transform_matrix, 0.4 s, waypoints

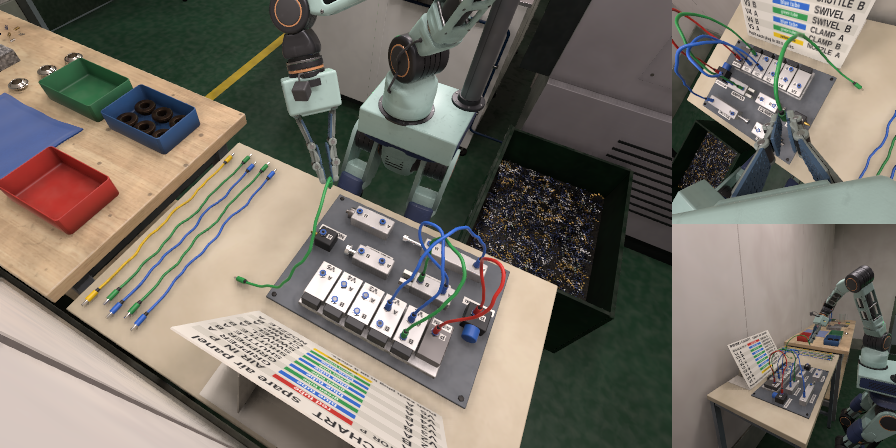R 411 -25 1097, 29 41 -86, 68 -72 -11, 11. Base. Camera 860 223 1651, -51 -25 -82, -49 87 4
matrix: 0.671 0.680 0.294 0.411 0.555 -0.724 0.410 -0.025 0.492 -0.112 -0.863 1.097; gripper: 0.011
base: 0.000 0.000 0.000

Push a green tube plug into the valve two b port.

matrix: 0.409 0.869 0.280 0.522 0.652 -0.492 0.577 0.050 0.639 -0.053 -0.767 1.025; gripper: 0.000
